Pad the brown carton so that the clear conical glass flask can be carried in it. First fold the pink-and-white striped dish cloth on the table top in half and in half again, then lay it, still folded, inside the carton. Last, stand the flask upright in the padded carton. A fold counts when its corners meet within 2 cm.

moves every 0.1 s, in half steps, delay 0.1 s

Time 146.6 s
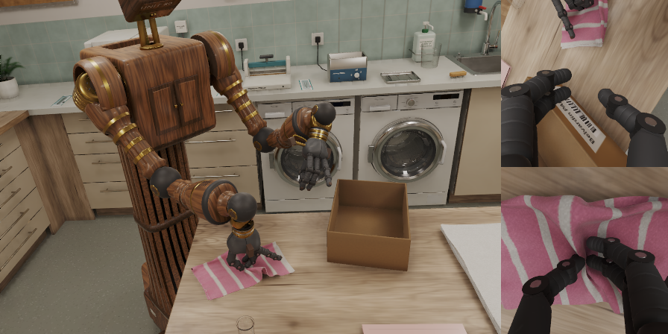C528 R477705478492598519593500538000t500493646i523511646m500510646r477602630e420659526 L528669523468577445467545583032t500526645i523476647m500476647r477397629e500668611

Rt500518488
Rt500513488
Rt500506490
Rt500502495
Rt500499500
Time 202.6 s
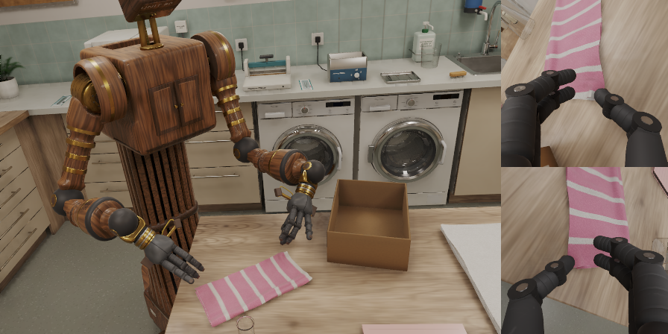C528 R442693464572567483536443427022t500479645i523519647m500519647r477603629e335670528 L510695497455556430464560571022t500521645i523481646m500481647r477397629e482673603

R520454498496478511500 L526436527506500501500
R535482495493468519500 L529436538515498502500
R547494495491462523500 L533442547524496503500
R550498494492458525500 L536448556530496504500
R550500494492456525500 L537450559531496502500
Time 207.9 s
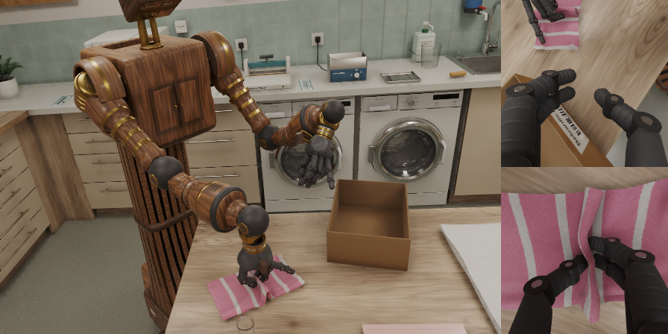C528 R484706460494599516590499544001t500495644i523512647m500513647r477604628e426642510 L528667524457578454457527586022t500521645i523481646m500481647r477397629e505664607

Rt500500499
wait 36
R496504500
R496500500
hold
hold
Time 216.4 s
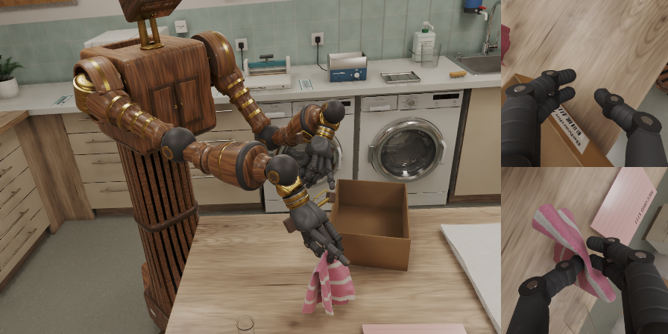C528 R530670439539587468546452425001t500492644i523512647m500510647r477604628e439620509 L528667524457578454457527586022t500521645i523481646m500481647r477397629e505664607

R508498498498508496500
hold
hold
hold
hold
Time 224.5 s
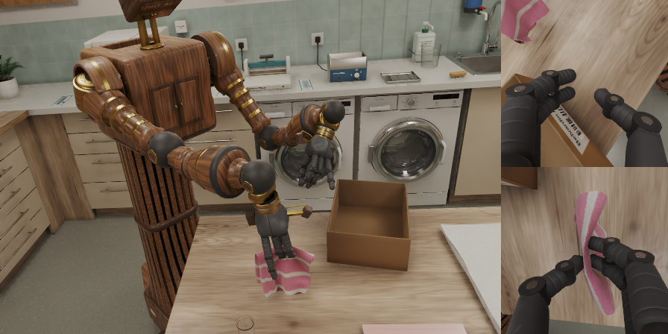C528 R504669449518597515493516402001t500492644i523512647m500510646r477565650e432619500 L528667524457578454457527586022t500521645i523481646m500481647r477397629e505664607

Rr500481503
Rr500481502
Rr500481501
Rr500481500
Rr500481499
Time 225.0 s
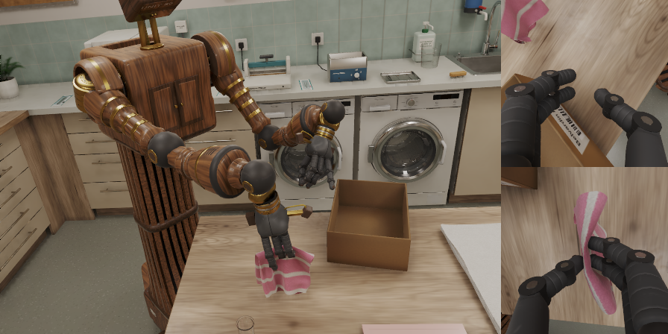C528 R504669449518597515493516402001t500492644i523512647m500510646r477537653e432619500 L528667524457578454457527586022t500521645i523481646m500481647r477397629e505664607

Rr500481498
Rr500485497
Rr500490497
Rr500493497
Rr500495497
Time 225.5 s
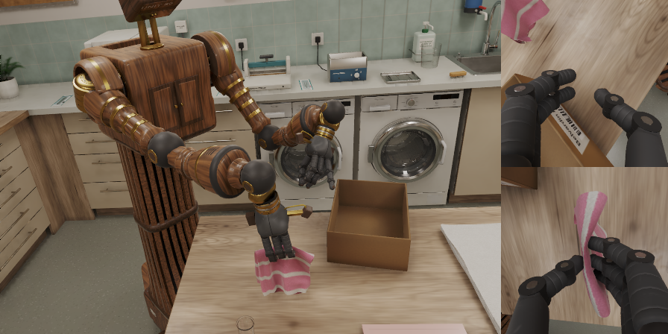C528 R504669449518597515493516402001t500492644i523512647m500510646r477516650e432619500 L528667524457578454457527586022t500521645i523481646m500481647r477397629e505664607

Rr500495497
Rr500497498
hold
hold
hold
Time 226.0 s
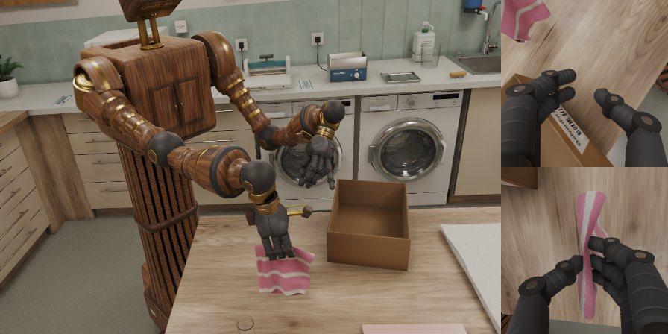C528 R504669449518597515493516402001t500492644i523512647m500510646r477512647e432619500 L528667524457578454457527586022t500521645i523481646m500481647r477397629e505664607

hold
hold
hold
hold
hold
hold
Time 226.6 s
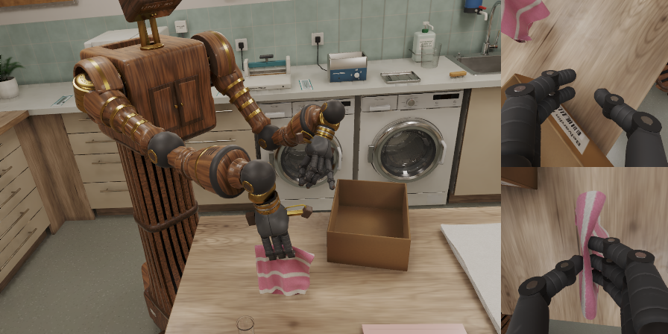C528 R504669449518597515493516402001t500492644i523512647m500510646r477512647e432619500 L528667524457578454457527586022t500521645i523481646m500481647r477397629e505664607

hold
hold
R511512497492502498500
R522528499489502496500
R519536518493500496500
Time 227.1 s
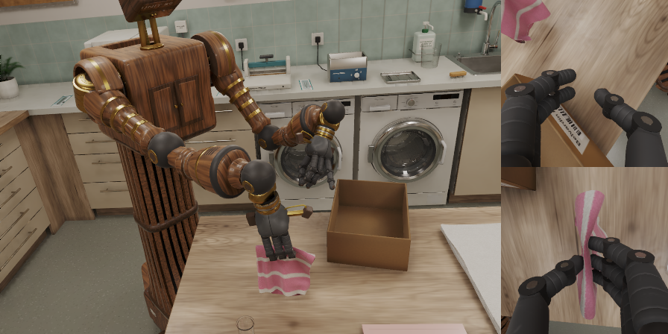C528 R506671448520597511492513401001t500492644i523512647m500510646r477511647e433620501 L528667524457578454457527586022t500521645i523481646m500481647r477397629e505664607

R511536537500500496500
R506536550506500497500
R501534554510500499500
R498536555510500499500
R498536555510500499500
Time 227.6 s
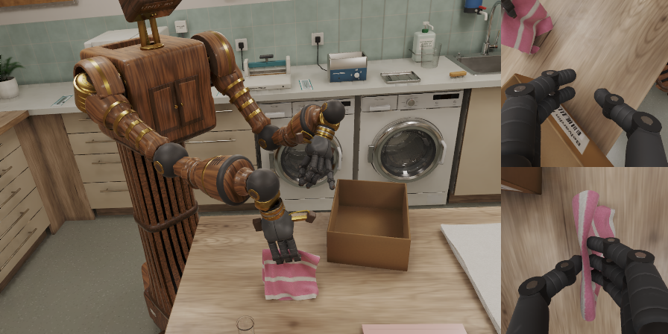C528 R508681460522596514493516402001t500492644i523512647m500510646r477511647e432635509 L528667524457578454457527586022t500521645i523481646m500481647r477397629e505664607

R496538554512500500500
R496538551513500501500
R496538551514500499500
R494536550513500498500
R494532545513500498500
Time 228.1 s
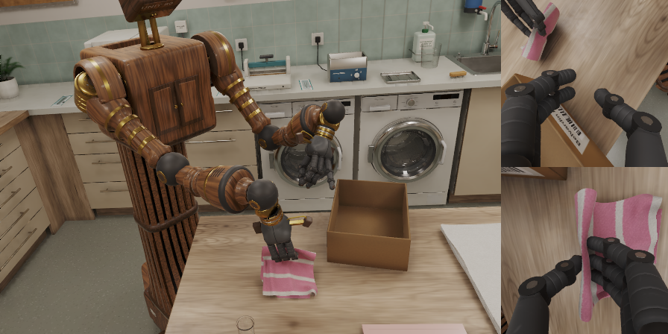C528 R508692475523594525493528404001t500492644i523512647m500510646r477511647e429645517 L528667524457578454457527586022t500521645i523481646m500481647r477397629e505664607

R493530543514500499500
R493526540513500501500
R494524538512500500500
R495520532510500499500
R495518527510500499500
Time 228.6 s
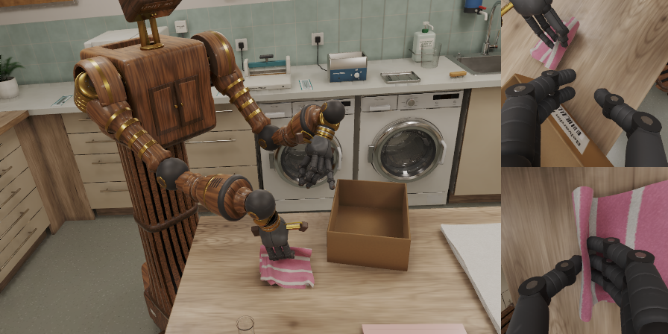C528 R506699485523591535493538408001t500492644i523512647m500510646r477511647e428649521 L528667524457578454457527586022t500521645i523481646m500481647r477397629e505664607

R497510517507500500500
hold
hold
hold
R502496513505500499500
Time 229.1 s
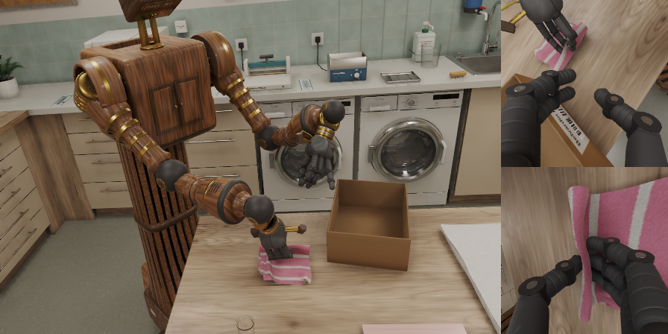C528 R506702489524589540493543410001t500492644i523512647m500510646r477511647e427651522 L528667524457578454457527586022t500521645i523481646m500481647r477397629e505664607

R503494523512498500500
R503494527513498501500
R505494526514500499500
R504496525513500501500
R502494520512500500500
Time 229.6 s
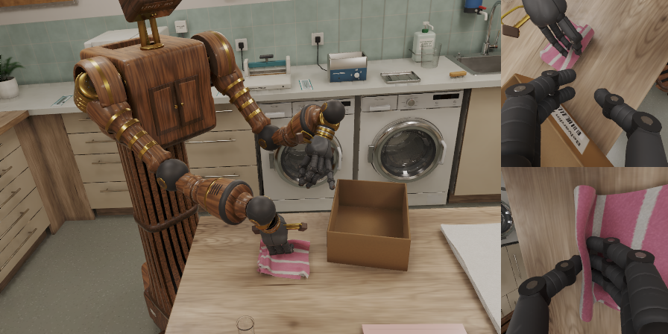C528 R507701496523583550493553415001t500492644i523512647m500510646r477511647e428650522 L528667524457578454457527586022t500521645i523481646m500481647r477397629e505664607

R502496513507500500500
hold
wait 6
Rt500497501
Rt500482502
Rt500474505
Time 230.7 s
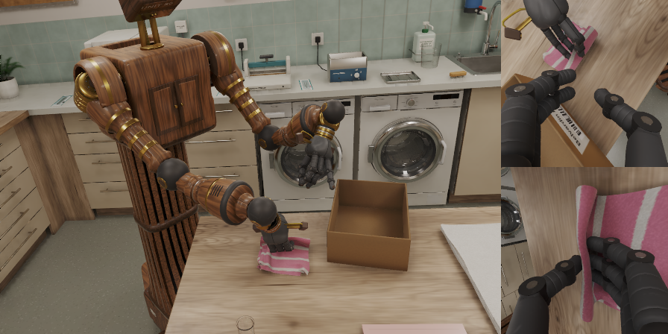C528 R507700498523581553494556417001t500491644i523512647m500510646r477511647e428650522 L528667524457578454457527586022t500521645i523481646m500481647r477397629e505664607

Rt500474504
Rt500475501m500498499
Rt500478498
Rt500479497
hold
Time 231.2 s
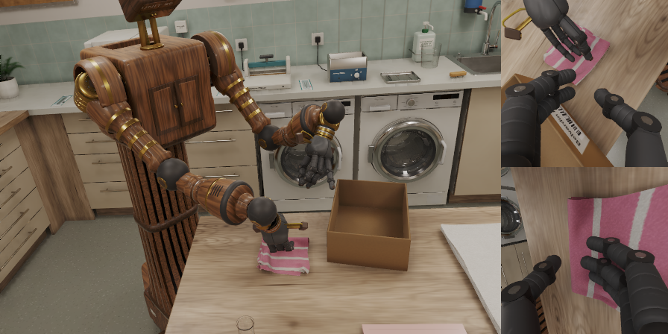C528 R507700498523582553494556417029t500456647i523512647m500503643r477511647e428650522 L528667524457578454457527586022t500521645i523481646m500481647r477397629e505664607

Rt500491498
hold
hold
R499476497502500501500 Lt500508500i500492500m500492500
R499454490 Lt500516500i500483500m500483500
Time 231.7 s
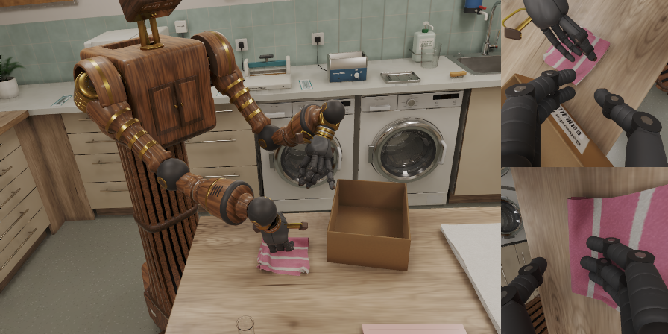C528 R507700498523581553494556417040t500445645i523512647m500503643r477511647e428650522 L528667524457578454457527586022t500521645i523481646m500481647r477397629e505664607

R495440481498502499500 Lt500524500i500476500m500476500
R491432472496506500500
R483432455491512499500
R475438436486518501500
R469446423481524500500
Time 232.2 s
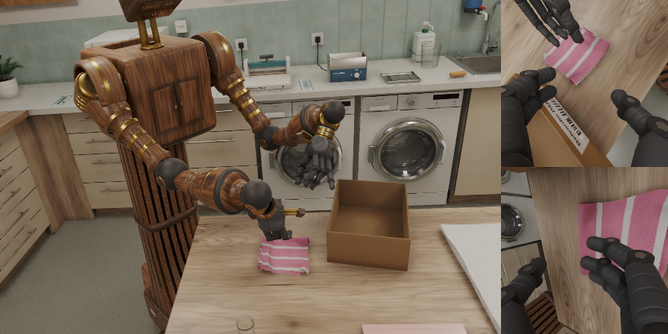C528 R504682488527584547488551415041t500444645i523512647m500503643r477511647e426649518 L528667524457577454457527586069t500544645i523457647m500457647r477397629e505664607

R465448417479528499500 L498500499
R464450416479530499500 L491506488496506500500
R465450414479530499500 L483512474490514497500
R464454411478528498500 L474518457492520493500
R464460411477528500500 L467524446496524491500
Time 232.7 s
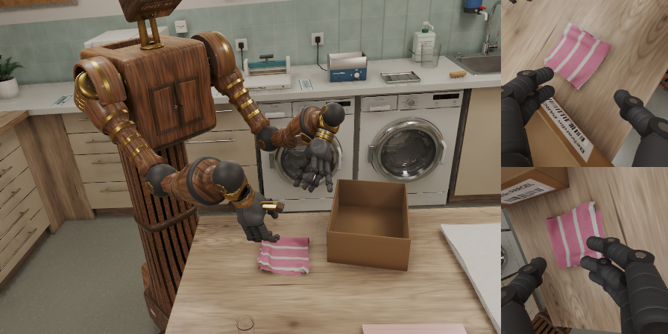C528 R495668464537591520464534413041t500444645i523512647m500503643r477511647e419649509 L526669520455576454463531588071t500545645i523456647m500456647r477397629e501664602

R463466409477530500500 L463530441498526487500
R463470406477532500500 L465534442504524486500
R464476407477532500500 L466536447507522488500
R465482405477530500500 L468538451511518490500
R464486404477530500500 L471542455515516490500
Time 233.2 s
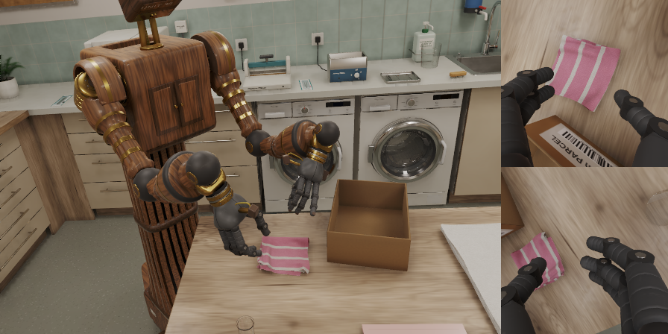C528 R484660437538592489439516422041t500444645i523512647m500503643r477511647e413646501 L516678504453582467488531594071t500545645i523456647m500456647r477397629e491659584

R465488405476530497500 L474542457517514491500
R467490411478528498500 L474542457514512492500
R469490419479526499500 L475540460512512495500
R477492440484520500500 L481532470509510496500
R486494461488514500500 L487522478506508497500
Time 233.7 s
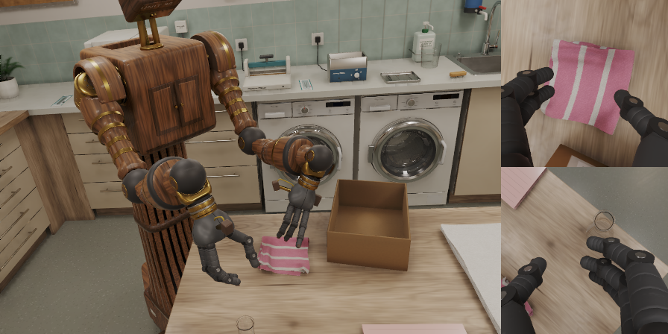C528 R475657412532586462421502439041t500444645i523512647m500503643r477511647e409643496 L509690493455588486502517598071t500545645i523456647m500456647r477397629e488648572

R494496483 L493512489
R499498497497502501500
hold
hold
hold
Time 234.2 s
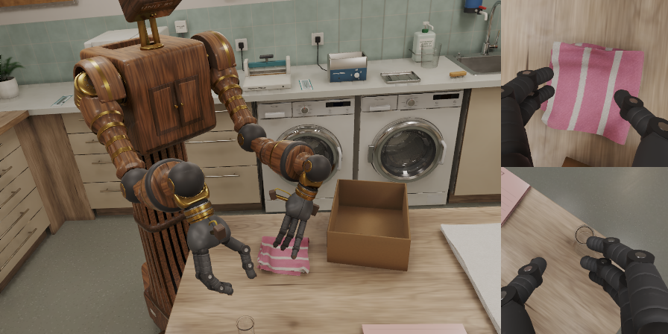C528 R474656408530585457418500443041t500444645i523512647m500503643r477511647e409643496 L507693491456589488505516599071t500545645i523456647m500456647r477397629e488646570

hold
L501510498506502497500
L501520498513502494500
L501526498517504491500
L501528498515504490500
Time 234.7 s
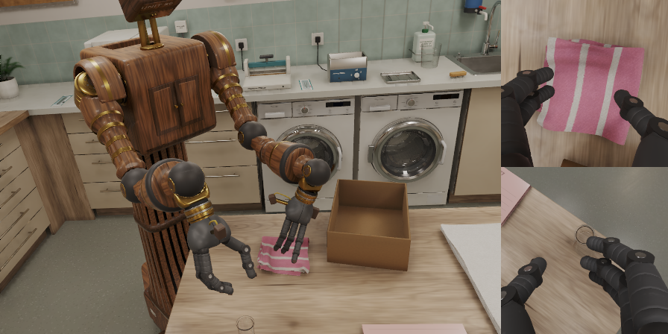C528 R474656408530585457418500443041t500444645i523512647m500503643r477511647e409643496 L508697491459591497508507599071t500545645i523456647m500456647r477397629e489642567

L501526498510502492500
L500524500506502494500
L499520502
L502518501501500498500
L502518501
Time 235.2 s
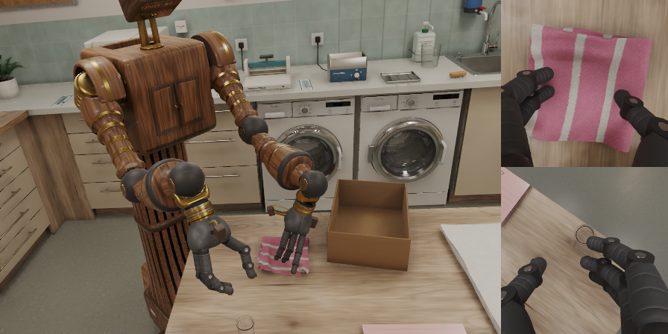C528 R474656408530585457418500443041t500444645i523512647m500503643r477511647e409643496 L508704491463593503509501600071t500545645i523456647m500456647r477397629e491637564

L500516500
L499512502
L499506502
hold
hold
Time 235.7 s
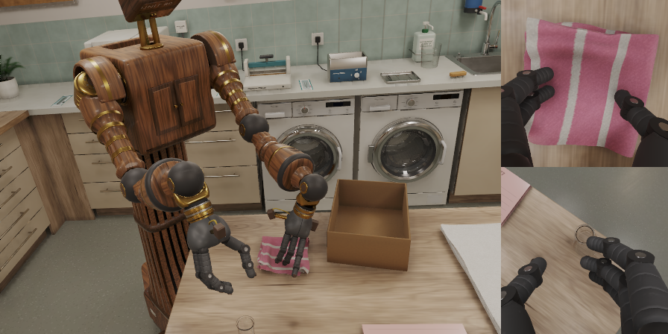C528 R474656408530585457418500443041t500444645i523512647m500503643r477511647e409643496 L508706490463593503509501600072t500546645i523456647m500456647r477397629e491635564

hold
L499508502m500499500
hold
Lt500499500
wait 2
Lt500481500i500514500m500514500r500499499
Lt500479501i500512501m500512501
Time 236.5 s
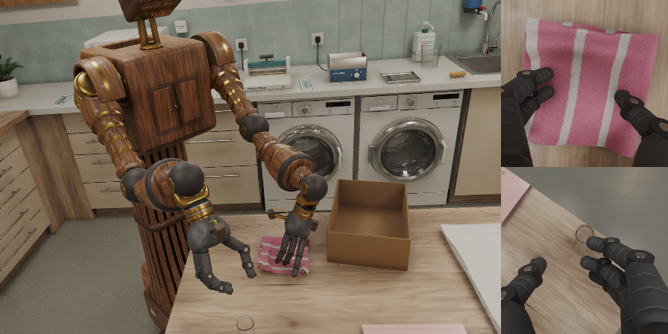C528 R474656408530585457418500443041t500444645i523512647m500503643r477511647e409643496 L508706490463593503509501600071t500546645i523457647m500456646r477397629e491635564

Lt500480501i500512501m500512501
Lt500480500i500511501m500511501
Lt500480498i500512500m500512500
L498510499t500480498i500512500m500512500
Lt500483497i500511499m500512499
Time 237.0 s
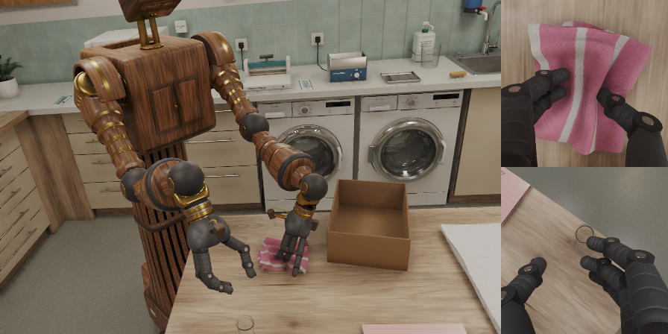C528 R474656409530585457418500443041t500444645i523512647m500503643r477511647e409643496 L508705490463593503509501600026t500518645i523478648m500474647r477397628e491635564

Li500508499m500512499
Lm500512499
Lm500512498
Lm500512498
Lm500512498
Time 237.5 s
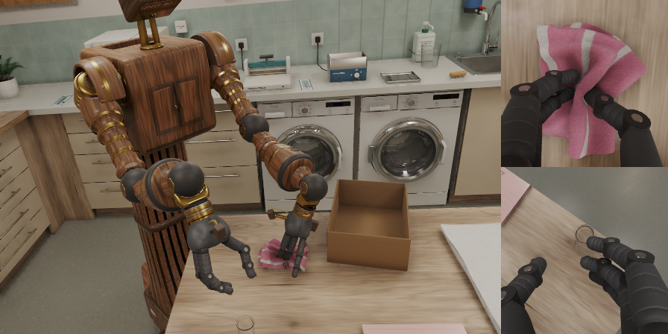C528 R474656408530585457418500443041t500444645i523512647m500503643r477511647e409643496 L508706490463593502509501600006t500508644i523485647m500485647r477397628e491635564

Lm500511498
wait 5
L500506504
L500504504
hold
R500500500 L498504503
hold
hold
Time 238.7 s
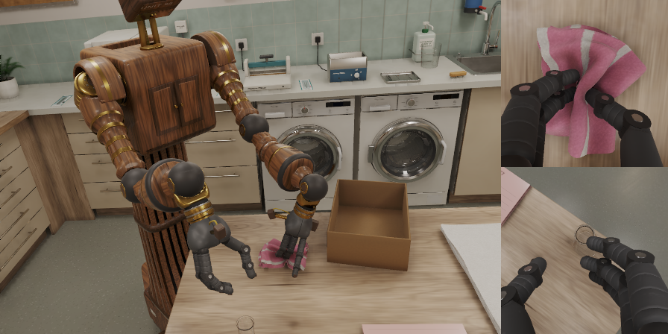C528 R474656408530585457418500443041t500444645i523512647m500503643r477511647e409643496 L508705490463593502509501600004t500509644i523485647m500487647r477397628e491636564

Lt500495498
Lm500511496
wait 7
L498498503
L499492502
L501474498502498501500m500510496
L503454495
L504442493501498498500
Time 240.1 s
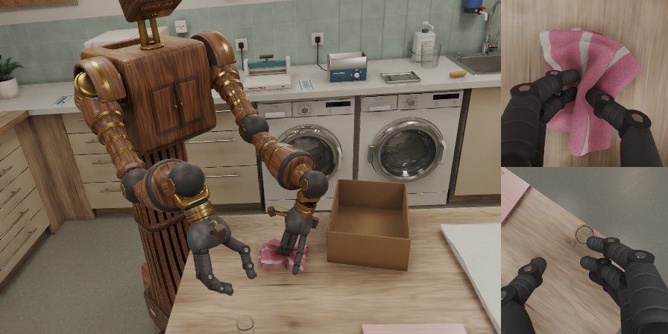C528 R474657408530585457418500443041t500444645i523512647m500503643r477511647e409643496 L509700490463593503508500600004t500509644i523485647m500487647r477397628e491636564

L504440493501496498500
L504448493
L504460493502498501500
L502478497
L500492500
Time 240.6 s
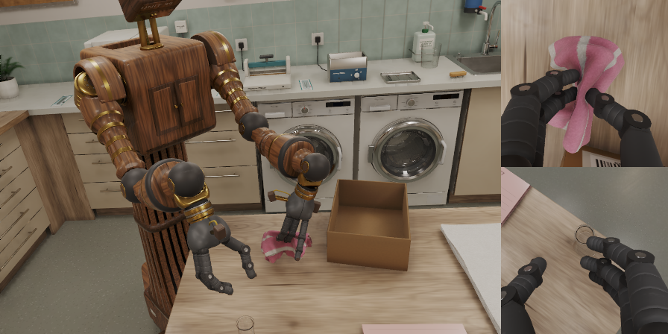C528 R474656408530585457418500443041t500444645i523512647m500503643r477511647e409643496 L510688488463593503506499600004t500509644i523485647m500487647r477397628e491633562

hold
hold
hold
hold
hold
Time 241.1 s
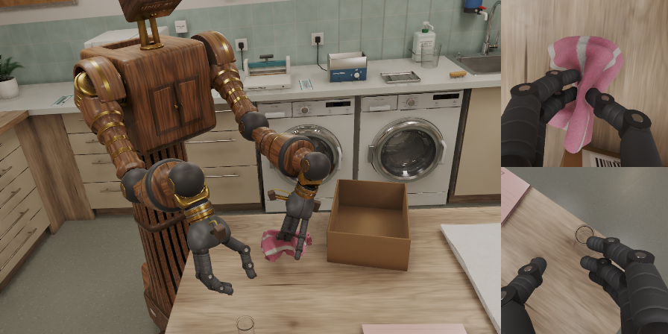C528 R474657408530585457418500443041t500444645i523512647m500503643r477511647e409643496 L510688488463593503506499600004t500509644i523485647m500487647r477397628e491633562

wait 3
L499506495500490500500
L497514489500482500500
L496518495500484500500
L494518506498488499500
L495518516
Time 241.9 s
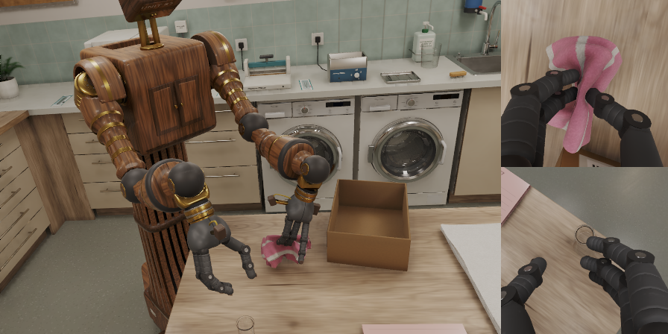C528 R474657408530585457418500443041t500444645i523512647m500503643r477511647e409643496 L509692487464593498494500600004t500509644i523485647m500487647r477397628e490636564

L496518523
L496518523
L497518521
L498518511
L500520500
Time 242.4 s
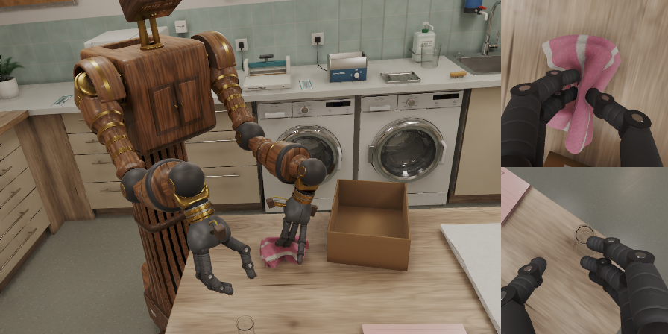C528 R474657408530585457418500443041t500444645i523512647m500503643r477511647e409643496 L508696492464593498494500600004t500509644i523485647m500487647r477397628e487644568

L501516491
L501516487
L503516488
L503516490
L502518492
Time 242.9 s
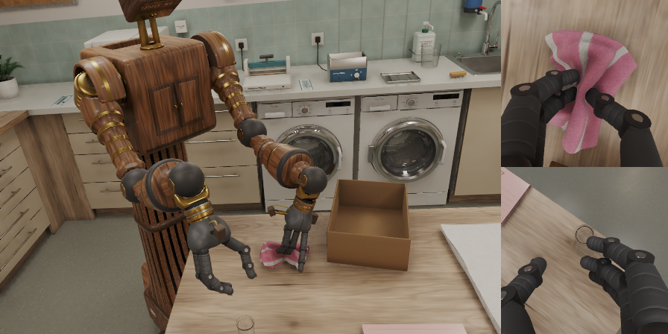C528 R474657408530585457418500443041t500444645i523512647m500503643r477511647e409643496 L508702489464593498494500600004t500509644i523485647m500487647r477397628e489639565

L501518494
L501512498
hold
hold
L500508500
